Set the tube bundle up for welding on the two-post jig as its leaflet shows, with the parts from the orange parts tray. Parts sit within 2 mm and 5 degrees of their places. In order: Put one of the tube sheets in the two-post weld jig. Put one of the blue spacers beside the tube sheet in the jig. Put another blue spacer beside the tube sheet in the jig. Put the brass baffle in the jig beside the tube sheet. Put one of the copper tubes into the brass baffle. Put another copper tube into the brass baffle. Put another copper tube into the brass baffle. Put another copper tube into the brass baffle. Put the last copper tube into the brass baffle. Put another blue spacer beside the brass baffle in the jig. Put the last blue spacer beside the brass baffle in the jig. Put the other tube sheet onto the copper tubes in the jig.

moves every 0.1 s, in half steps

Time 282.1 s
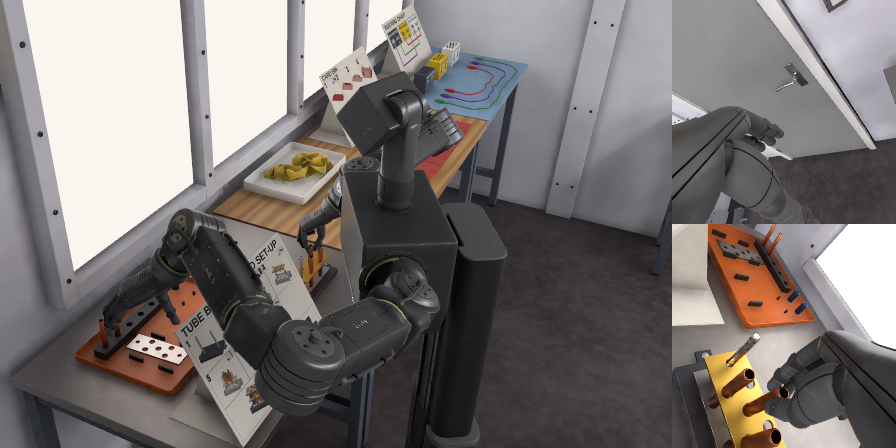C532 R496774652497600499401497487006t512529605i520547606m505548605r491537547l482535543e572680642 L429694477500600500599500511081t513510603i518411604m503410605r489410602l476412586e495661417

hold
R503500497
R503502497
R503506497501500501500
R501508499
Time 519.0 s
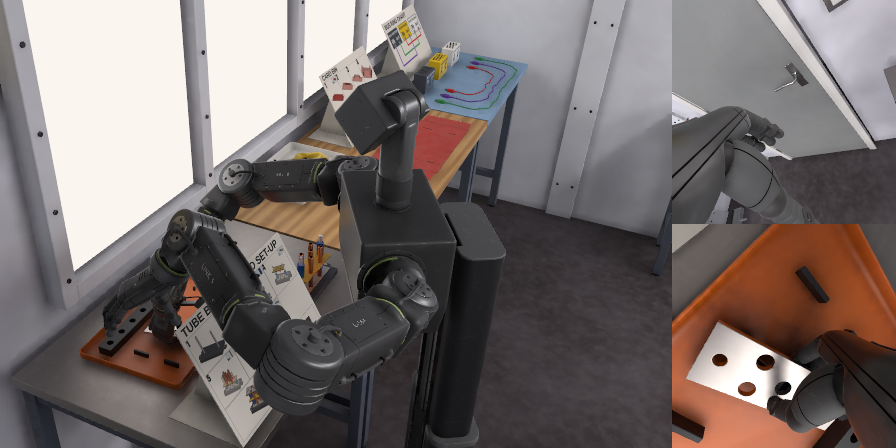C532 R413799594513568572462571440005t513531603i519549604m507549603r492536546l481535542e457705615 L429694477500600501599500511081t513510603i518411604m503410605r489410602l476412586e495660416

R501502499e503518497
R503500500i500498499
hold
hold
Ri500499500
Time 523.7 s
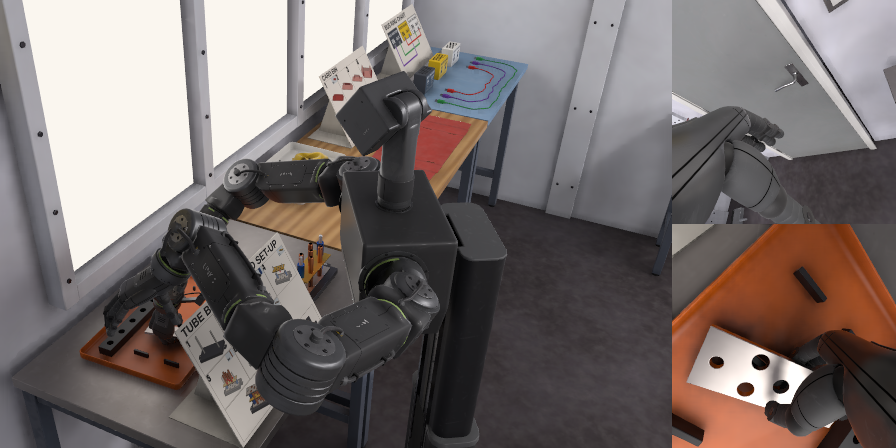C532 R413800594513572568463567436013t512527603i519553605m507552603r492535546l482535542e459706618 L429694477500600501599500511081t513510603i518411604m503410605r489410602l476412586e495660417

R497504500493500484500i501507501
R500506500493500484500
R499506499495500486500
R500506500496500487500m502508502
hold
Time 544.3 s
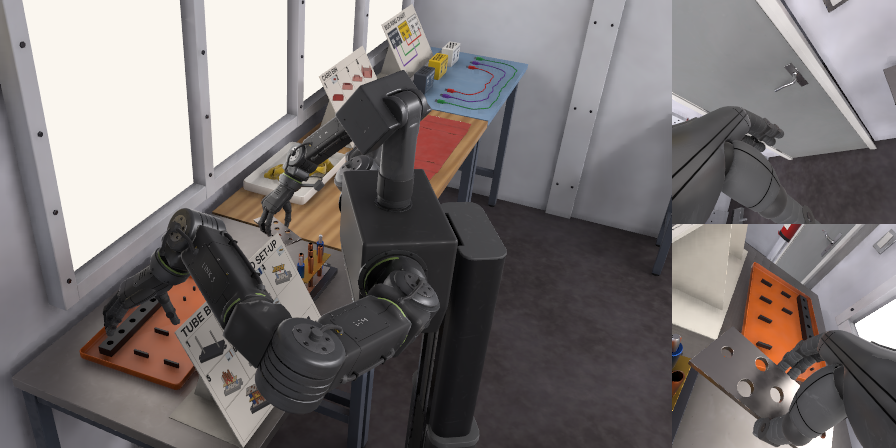C532 R472763659500600500424500435049t514510605i520572606m505571605r491537547l482535543e539669656 L429694477500600500599500511081t513510603i518411604m503410605r489410602l476412586e495660417

Rt499517497
hold
hold
Rt500516498m500491498
hold
hold
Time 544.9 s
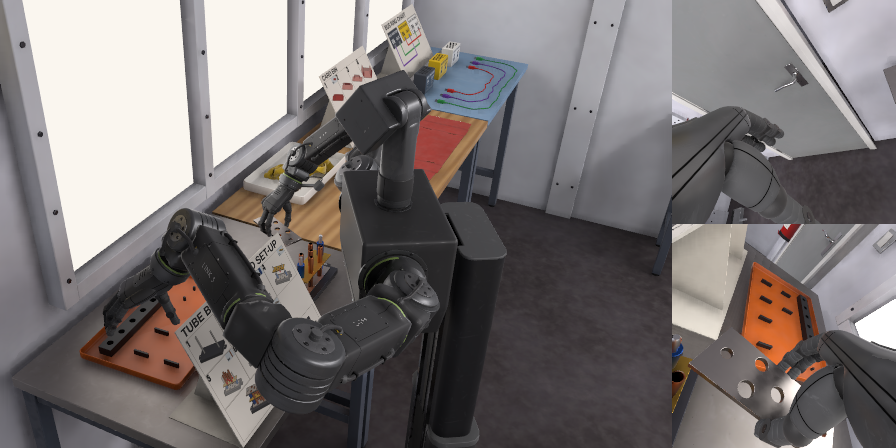C532 R472763659500600500424500435049t513510604i520572606m505571605r491537547l482535543e539669656 L429694477500600500599500511081t513510603i518411604m503410605r489410602l476412586e495660417

R509496497500506500500
R514496498500512500500
R526498498500522500500
R531498498500530500500
R535500500500536500500
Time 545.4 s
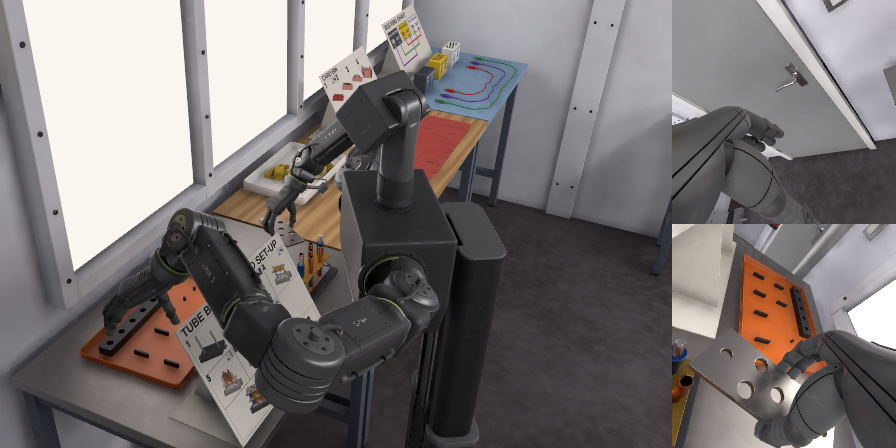C532 R476763659500600500417500444049t513509604i520572606m505571605r491537547l482535543e542668655 L429694477500600500599500511081t513510603i518411604m503410605r489410602l476412586e495660417

R537500498500538500500
R534500498500536500500
R530500497500536500500
R526500495500536500500
R524500494500538500500
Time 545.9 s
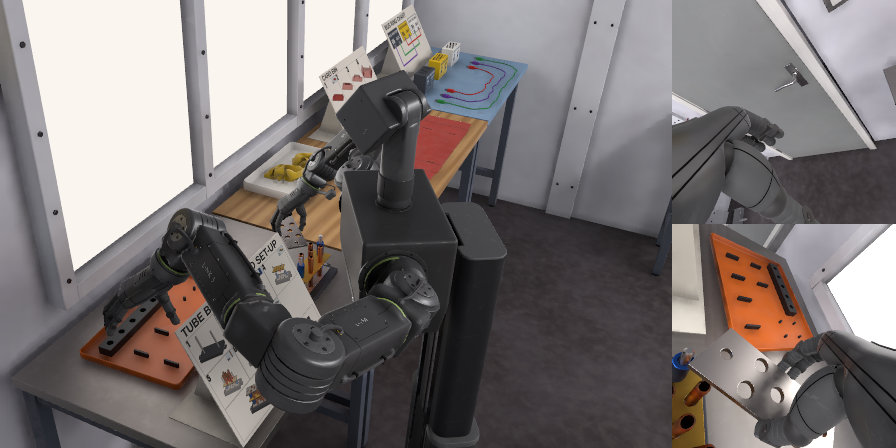C532 R481764659500600500405500467049t513509604i520571606m505571605r491537547l482535543e548665653 L429694477500600500599500511081t513510603i518411604m503410605r489410602l476412586e495660417

R521502491499538501500
R521502491499538501500
R520502489499536501500
R520500489499536501500
R519500491499536501500
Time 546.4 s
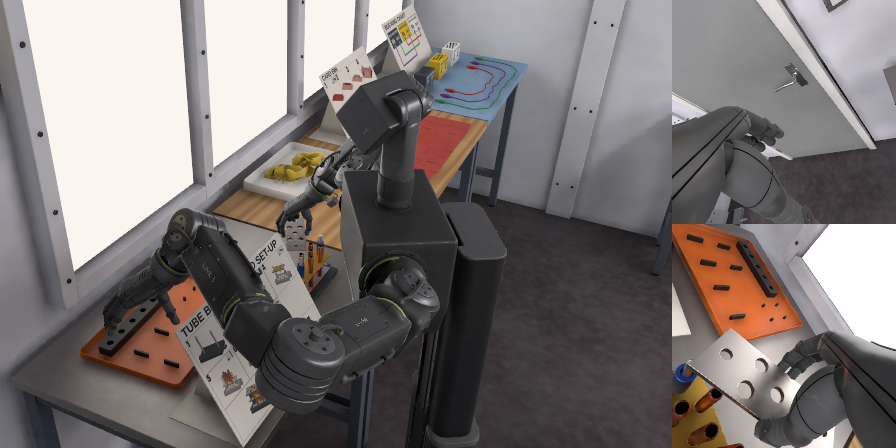C532 R485765658499600499400499493049t513509604i520571606m505571605r491537547l482535543e553664650 L429694477500600500599500511081t513510603i518411604m503410605r489410602l476412586e495660417

R517500492499538501500
R517500492497538503500
R516500491497536503500
R514498492497536503500
R516500493499536501500
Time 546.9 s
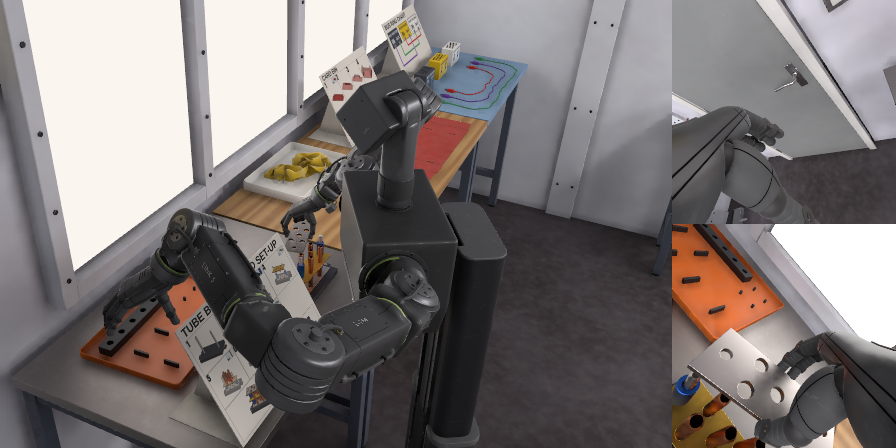C532 R488766656497600498402498519049t513509604i520571606m505571605r491537547l482535543e557664648 L429694477500600500599500511081t513510603i518411604m503410605r489410602l476412586e495660417

R513500493497538500500e510502496
R510500493497536500500
R507498496499530501500
R507498496499520501500
R506498497
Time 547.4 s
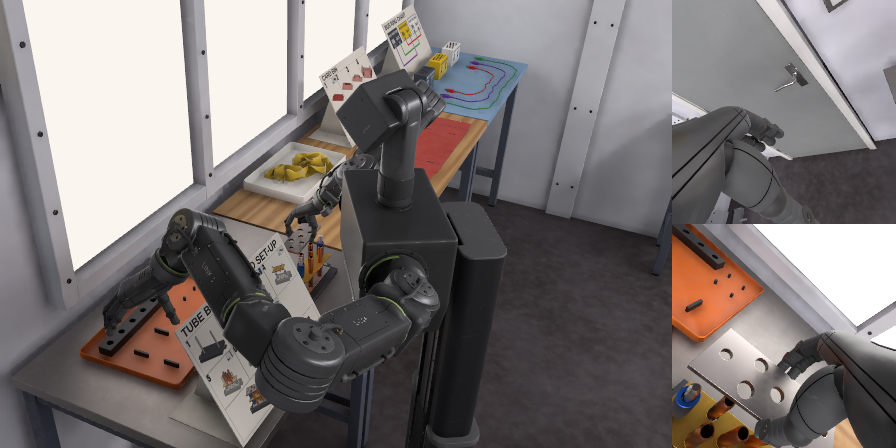C532 R489766656496600497408498539049t513509604i520571606m505571605r491537547l482535543e560666647 L429694477500600500599500511081t513510603i518411604m503410605r489410602l476412586e495659417

R504496499500506500500
hold
hold
hold
R506498494
R514498492
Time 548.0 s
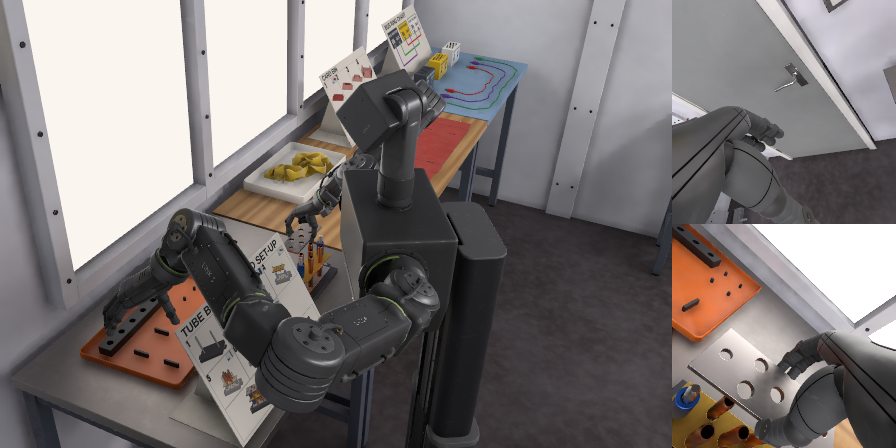C532 R489766656496600497409498540049t513509604i520571606m505571605r491537547l482535543e560666647 L429694477500600500599500511081t513510603i518411604m503410605r489410602l476412586e495659417

R523500489499500501500
R530502485
R532506484497500500500
R532510484497502500500
R524510488
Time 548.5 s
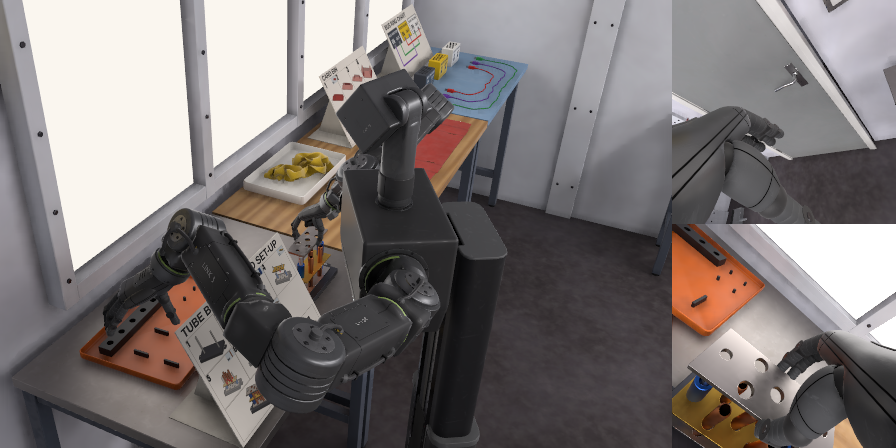C532 R494768653496600496409498541049t513509604i520571606m505571605r491537547l482535543e565667645 L429694477500600500599500511081t513510603i518411604m503410605r489410602l476412586e495659417

R516508491
R509504495
hold
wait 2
R503498500
R503500500503500500500
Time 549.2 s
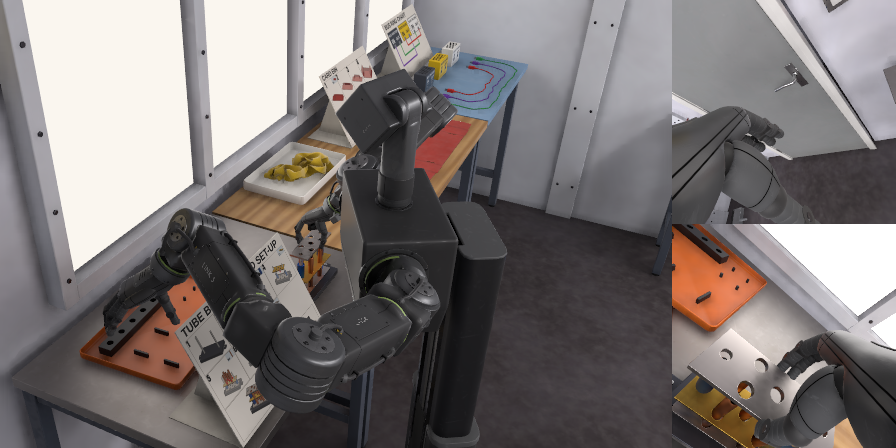C532 R496769652496600495409498541049t513509604i520571606m505571605r491537547l482535543e566668644 L429694477500600500599500511081t513510603i518411604m503410605r489410602l476412586e495659417

R503502500
R503504497
R503504497
R503506497
R501506499
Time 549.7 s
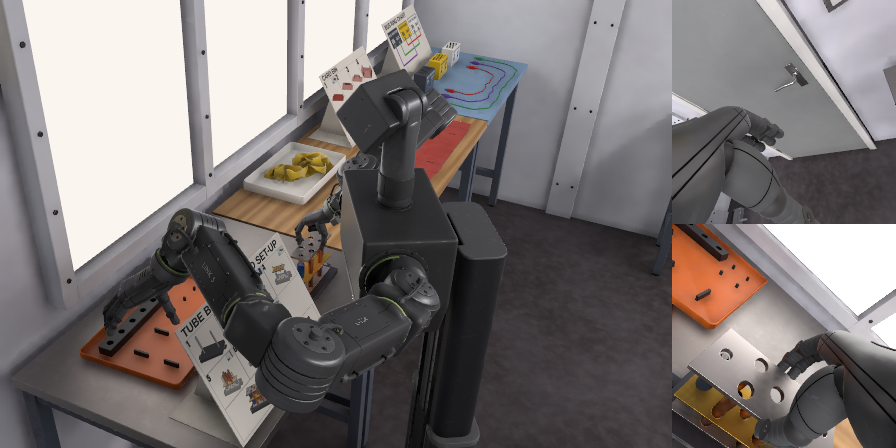C532 R496771652496600496409498541049t513509604i520571606m505571605r491537547l482535543e567670644 L429694477500600500599500511081t513510603i518411604m503410605r489410602l476412586e495659417

R501506499
R501504499
R503504497
R503504497
R503504497
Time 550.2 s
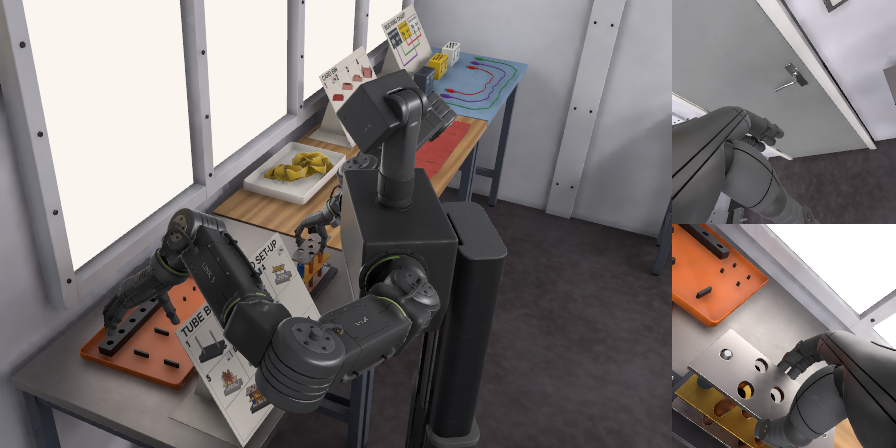C532 R496772652496600496409498541049t513509604i520571606m505571605r491537547l482535543e567672645 L429694477500600500599500511081t513510603i518411604m503410605r489410602l476412586e495659417

hold
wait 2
R501498499
hold
R501500499
R501502499
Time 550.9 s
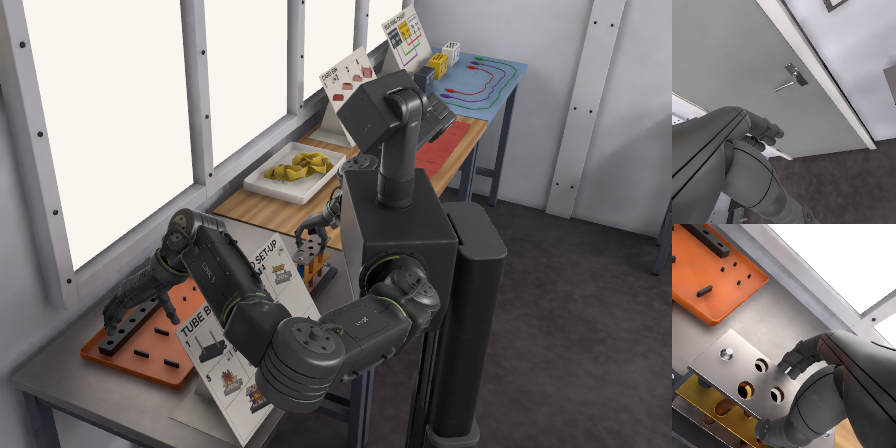C532 R496773652496600496409498541049t512509604i520571606m505571605r491537547l482535543e567672645 L429694477500600500599500511081t513510603i518411604m503410605r489410602l476412586e495659417

R501504499e491500505
R501504499
R501504499
R501504499
R501504499
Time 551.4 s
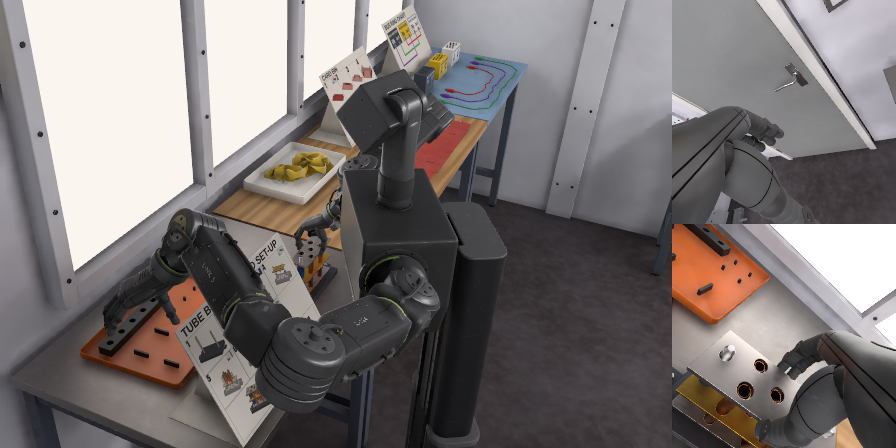C532 R496774652496600496409498541049t512509604i520571606m505571605r491537547l482535543e566673646 L429694477500600500599500511081t513510603i518411604m503410605r489410602l476412586e495659417

R501504499
R501504499
hold
hold
R501498499
Rt502517498i499494499
